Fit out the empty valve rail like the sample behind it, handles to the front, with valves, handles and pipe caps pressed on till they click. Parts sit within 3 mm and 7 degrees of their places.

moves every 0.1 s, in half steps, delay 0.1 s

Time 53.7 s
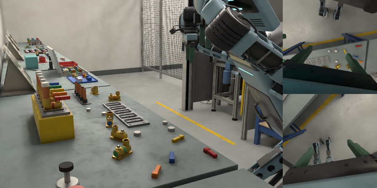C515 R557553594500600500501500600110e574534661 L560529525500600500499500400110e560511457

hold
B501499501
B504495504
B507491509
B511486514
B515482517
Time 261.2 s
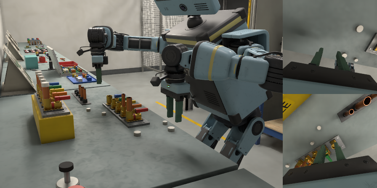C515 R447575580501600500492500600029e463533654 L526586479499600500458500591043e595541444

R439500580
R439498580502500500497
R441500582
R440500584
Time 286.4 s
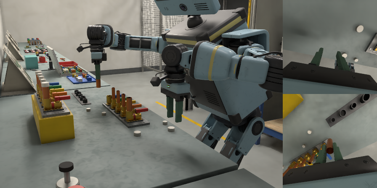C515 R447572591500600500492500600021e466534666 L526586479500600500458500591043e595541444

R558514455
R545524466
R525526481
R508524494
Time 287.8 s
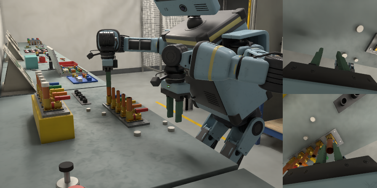C515 R459580582500600500492500600021e464536658 L526586479500600500458500591043e595541444

R500508500
R500508500
R500508500
R500508500
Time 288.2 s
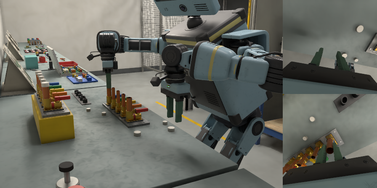C515 R459581582500600500492500600021e464537658 L526586479500600500458500591043e595541444

R500510500
R500508500
R500508500
hold
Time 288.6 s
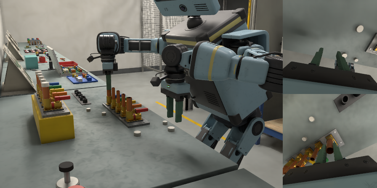C515 R459583582500600500492500600021e464538658 L526586479500600500458500591043e595541444

R500502500
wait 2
R500502500
hold
R500504500
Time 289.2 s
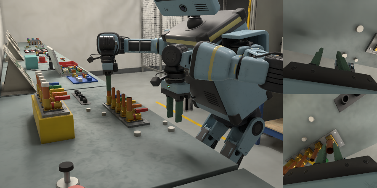C515 R459584582500600500492500600021e464538658 L526586479499600500458500591043e595541444

R500504500
R500506500
hold
R500506500
hold
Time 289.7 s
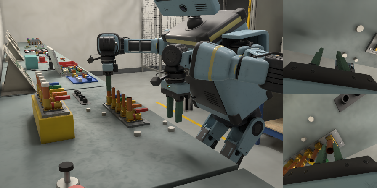C515 R459585582500600500492500600021e464539658 L526586479499600500458500591043e595541444

hold
hold
R500500500500500500515
hold
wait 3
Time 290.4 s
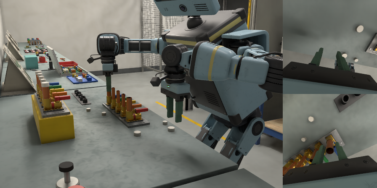C515 R459585582500600500492500600036e464539658 L526586479500600500458500591043e595541444

hold
R500492500500500498500
R500482500
R498472500
R496466499
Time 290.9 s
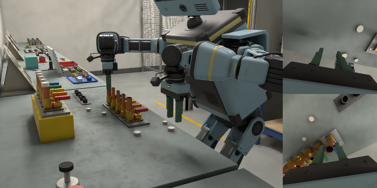C515 R459582582501600500492500600036e464538658 L526586479499600500458500591043e595541444

R487464493500504500500
R477470484500512500500
R468480478500520500500
R463490474500528500500
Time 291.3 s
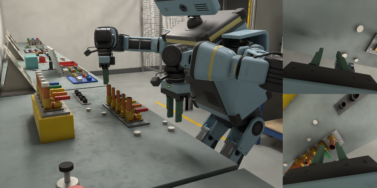C515 R456575579501600500498500600036e463535656 L526586479499600500458500591043e595541444

R461496476500534500500
R461498474500536500500
R459500474500536500500
R460502472500536500500
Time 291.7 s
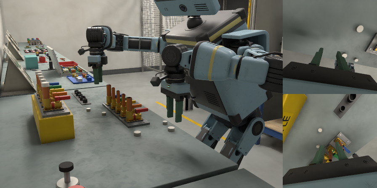C515 R448574574501600500520500598036e463534649 L526586479500600500458500591043e595541444

R462506472501536502500
R463512474501536502500
R468522478500536500500
R475532484500536500500
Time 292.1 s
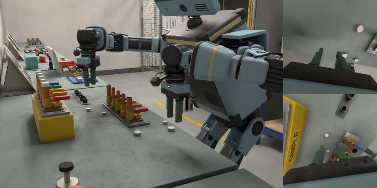C515 R439576568501600500549499587036e463533641 L526586479500600500458500591043e595541444

R486542488500536502500
R495546495500536502500
R498546500500534500500
R498544501500534500500
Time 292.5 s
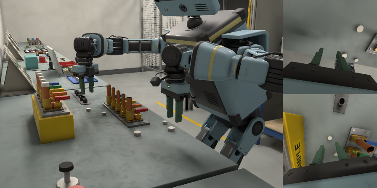C515 R436585566501600500571499571036e463537638 L526586479499600500458500591043e595541444

R500538500500536500500
R502532500500536500500
R500522500500530500500e501504504
R500514500500522500500
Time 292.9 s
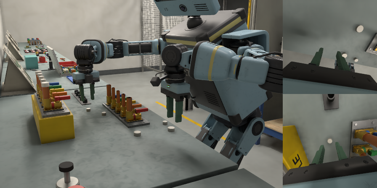C515 R436592566501600500585499552036e463542638 L526586479499600500458500591043e595541444

R500506500500514502500
R500504500
hold
hold
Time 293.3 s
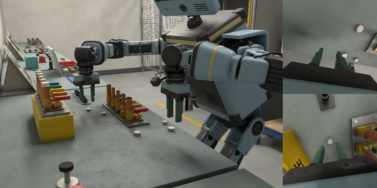C515 R436594566500600500591500542036e463542638 L526586479500600500458500591043e595541444

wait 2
R502522500500500500503
R501542502
R500552502500500500497
R500546502
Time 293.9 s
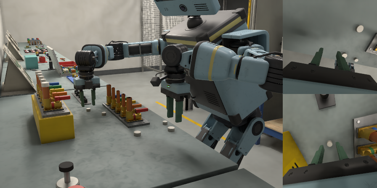C515 R436600566500600500591500542038e463544639 L526586479500600500458500591043e595541444

R501528502
R500508500
hold
R500500500500500500496
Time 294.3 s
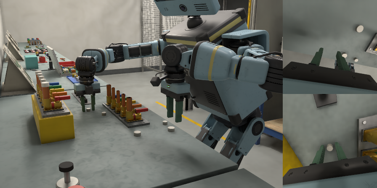C515 R436605566500600500591500542034e463547639 L526586479499600500458500591043e595541444

hold
R500500500500500500496
hold
R500500500500500500496
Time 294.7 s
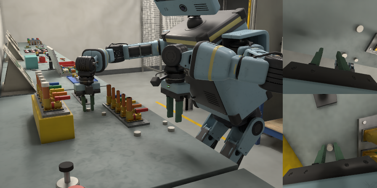C515 R436605566500600500591500542026e463547639 L526586479499600500458500591043e595541444

hold
R500500500500500500496
hold
R500500500500500500496
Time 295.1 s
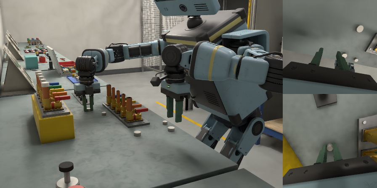C515 R436605566500600500591500542019e463547639 L526586479499600500458500591043e595541444

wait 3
R500492500
R500480500
R500462500
R500446500500496500500
R500432500500486500500
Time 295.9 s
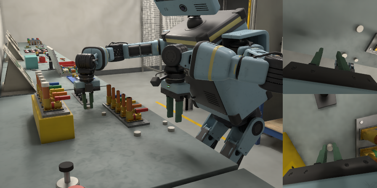C515 R436601566500600500591500542018e463545639 L526586479500600500458500591043e595541444

R500424500500478500500
R498420500500470500500
R502424500500464500500
R518430500500462498500
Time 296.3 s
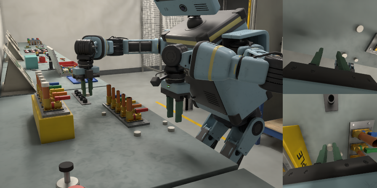C515 R436585566500600499583500556018e463538639 L526586479499600500458500591043e595541444

R539440501500462498500
R557462502500462500500
R571486503500462500500
R578498503502464500500
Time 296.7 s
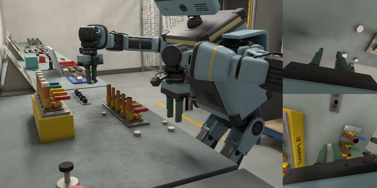C515 R442573567500600499566500575018e463532640 L526586479500600500458500591043e595541444

R578500501500464500500
R572502499500466498500
R562504501500474498500e500498502
R539510499500486498500
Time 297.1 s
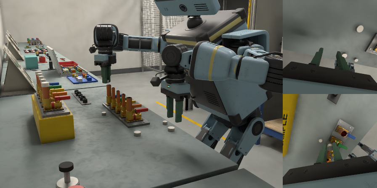C515 R460572567500600500540500591018e463533643 L526586479499600500458500591043e595541444

R516512500
R504508499500498500500
hold
hold
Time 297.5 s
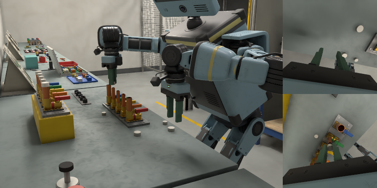C515 R466574567500600500534500594018e462533643 L526586479500600500458500591043e595542444

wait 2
R500502500
R500506500
R500508500
R498510500
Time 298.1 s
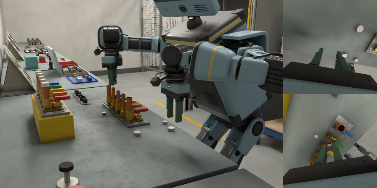C515 R466575567500600500534500594018e462533643 L526586479500600500458500591043e595542444

R498510500
R500510500
R500508500
R500508500
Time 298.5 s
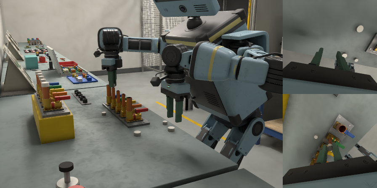C515 R466577567500600500534500594018e462534643 L526586479500600500458500591043e595542444

R500508500
R500508500
R500506500
R502506500
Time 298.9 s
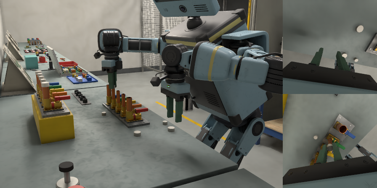C515 R466578567500600500534500594018e462535643 L526586479500600500458500591043e595542444

hold
R500502500
hold
hold
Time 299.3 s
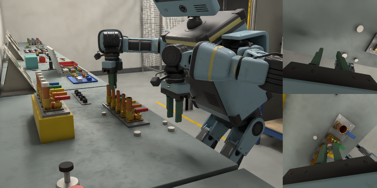C515 R466579567500600500534500594018e462536643 L526586479500600500458500591043e595542444

hold
R500502500
R500506500
R500508500
R500506500
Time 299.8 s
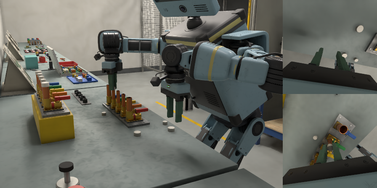C515 R466580567500600500534500594018e462536643 L526586479499600500458500591043e595542444

R500506500
R500506500
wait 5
R500508500
hold
hold
R500500500
R500498500500500498517
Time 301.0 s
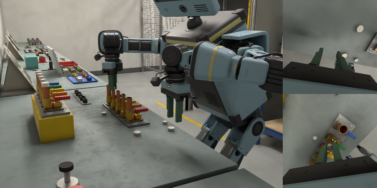C515 R466580567500600500534500594018e462536643 L526586479499600500458500591043e595542444

L500500500
hold
hold
hold
hold
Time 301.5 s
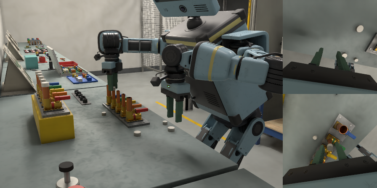C515 R466580567501600500534500594035e462536643 L526586479499600500458500591043e595542444

R500498500
R500496500
R500494500
R500492500
R500490500
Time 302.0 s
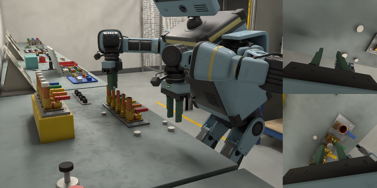C515 R466579567501600500534500594035e462536643 L526586479500600500458500591043e595542444

R500488500
R500488500
R498486500
R497484497
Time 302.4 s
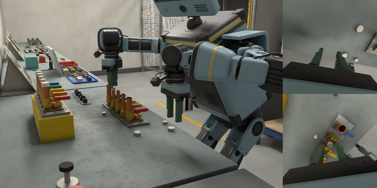C515 R466577567501600500534500594035e462535643 L526586479500600500458500591043e595542444

R496484493500504500500
R495486488500508500500
R492490484500516500500
R490494483500522500500
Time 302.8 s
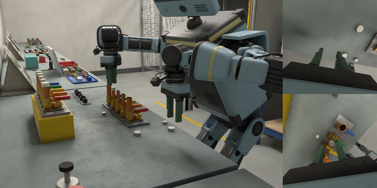C515 R465573565501600500538500593035e462533641 L526586479500600500458500591043e595542444

R490496483500530500500
R490496483500534500500
R488498483500536500500
R488500481500536500500
